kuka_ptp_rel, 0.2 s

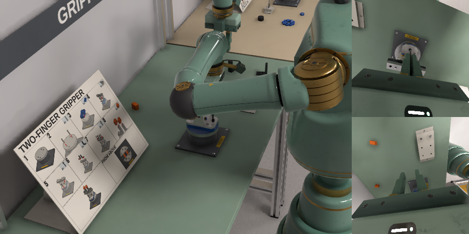R joints 91 50 -85 110 -129 114 -68, 438 -229 1073, 0 0 -100, -100 0 0, 26. L joints 80 16 -87 104 113 -113 -52, 389 12 1000, 0 0 -100, -7 100 0, 4. Torso joints 398. Base. Camera -87 1283 1923, 35 -74 -58, -92 -39 -6

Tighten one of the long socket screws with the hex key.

R: PTP_REL {A1 -0.06, A2 0.01, A3 -0.01, A4 0.00, A5 -0.02, A6 -0.05, A7 0.01}
L: PTP_REL {A1 2.10, A2 0.09, A3 -2.38, A4 0.11, A5 -0.28, A6 3.32, A7 24.65}
L: GRIP(0.0)
